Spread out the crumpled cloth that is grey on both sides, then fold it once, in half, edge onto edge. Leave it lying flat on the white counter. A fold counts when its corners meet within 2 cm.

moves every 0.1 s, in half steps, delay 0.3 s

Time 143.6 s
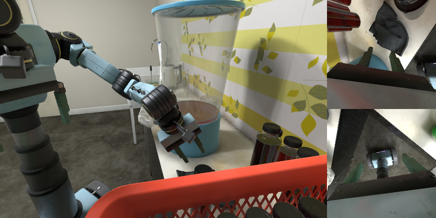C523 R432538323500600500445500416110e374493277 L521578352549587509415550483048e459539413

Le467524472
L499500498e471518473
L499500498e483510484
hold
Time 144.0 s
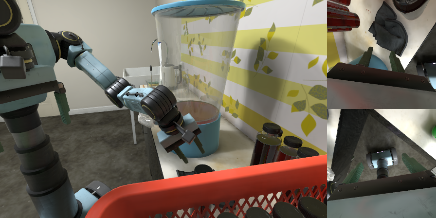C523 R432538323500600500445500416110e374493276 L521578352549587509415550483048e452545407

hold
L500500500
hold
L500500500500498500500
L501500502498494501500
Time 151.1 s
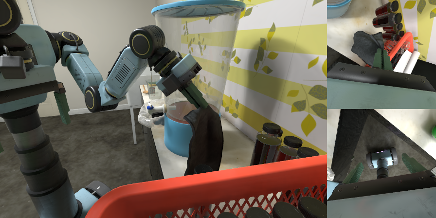C523 R432538323500600500445500416110e374493276 L525533349568572482557434452004e442542392

hold
L500500500499500498500
hold
hold
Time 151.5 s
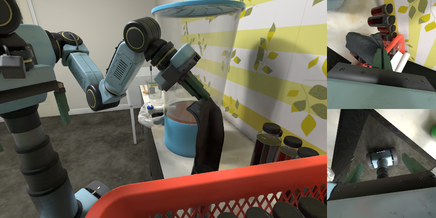C523 R432538323500600500445500416110e374493276 L525528347571568483558430458004e443541392

hold
hold
hold
hold
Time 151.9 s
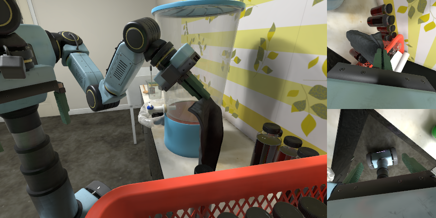C523 R432538323500600500445500416110e374493276 L525528347571568483557429458004e442542392

hold
hold
hold
hold
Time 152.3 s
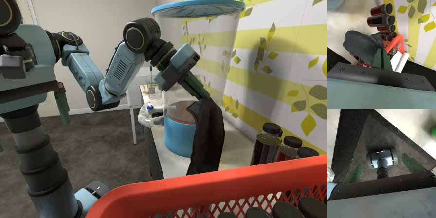C523 R432538323500600500445500416110e374493276 L525528347571568483557429458004e442542392

hold
hold
hold
hold
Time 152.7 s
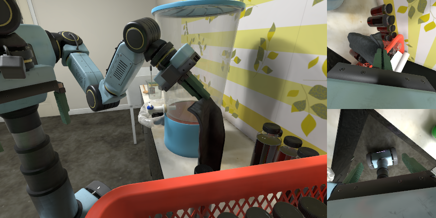C523 R432538323500600500445500416110e374493276 L525528347571568483557429458004e442542392

hold
hold
hold
hold
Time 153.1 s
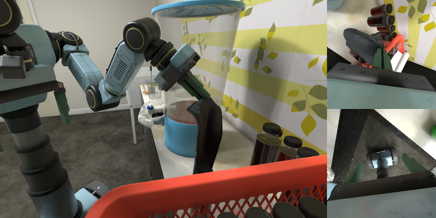C523 R432538323500600500445500416110e374493276 L525528347571568483557429458004e442542392

hold
hold
hold
hold
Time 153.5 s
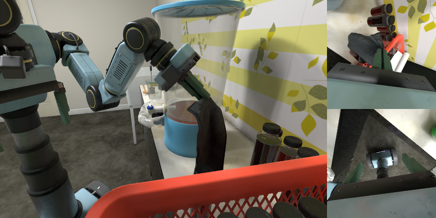C523 R432538323500600500445500416110e374493276 L525528347571568483557429458004e442542392

hold
hold
hold
hold
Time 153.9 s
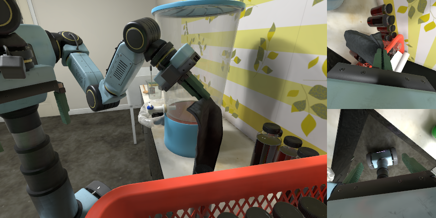C523 R432538323500600500445500416110e374493276 L525528347571568483557429458004e442542392

hold
hold
hold
hold
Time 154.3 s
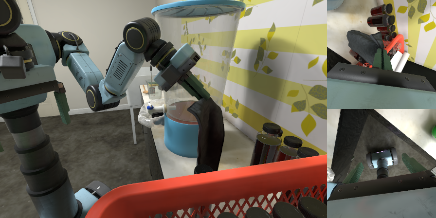C523 R432538323500600500445500416110e374493276 L525528347571568483557429458004e442542392

hold
hold
hold
hold
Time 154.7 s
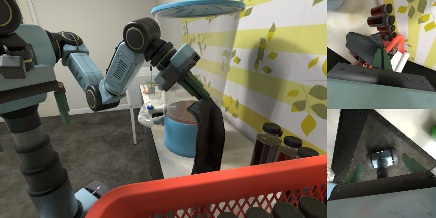C523 R432538323500600500445500416110e374493276 L525528347571568483557429458004e442542392

hold
hold
hold
hold
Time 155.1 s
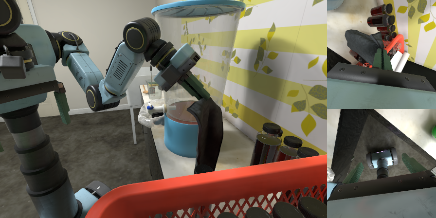C523 R432538323500600500445500416110e374493276 L525528347571568483557429458004e442542392

hold
hold
hold
hold
